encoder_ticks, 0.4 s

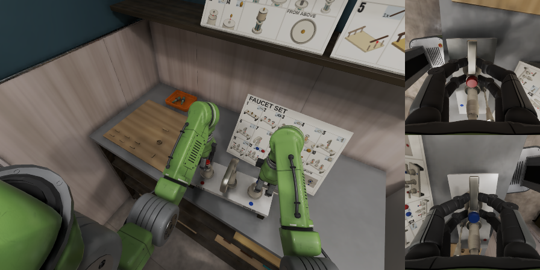R joints -17 -12 71 52 57 -144 -101, 491 -71 946, 0 1 -100, -100 10 0, 9, tips 19 -10 146, 18 16 146, -18 17 146, -18 -14 146. L joints -4 -9 66 55 121 146 -62, 513 167 946, 0 0 -100, 99 -13 0, 9, tips 19 11 146, 18 -14 146, -18 -16 146, -18 15 146. Torso joints 756. Base. Head 20 49. Camera 107 26 1600, 62 22 -75, 34 -94 0
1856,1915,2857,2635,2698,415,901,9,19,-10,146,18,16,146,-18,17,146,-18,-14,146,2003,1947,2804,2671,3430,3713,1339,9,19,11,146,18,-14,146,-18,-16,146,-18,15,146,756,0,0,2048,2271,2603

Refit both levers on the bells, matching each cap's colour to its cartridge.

1857,1919,2836,2642,2684,433,887,0,19,18,129,18,-25,119,-18,-25,119,-18,26,121,2003,1951,2781,2680,3443,3694,1353,0,18,-16,129,18,27,119,-18,25,120,-18,-24,122,756,0,0,2048,2271,2603
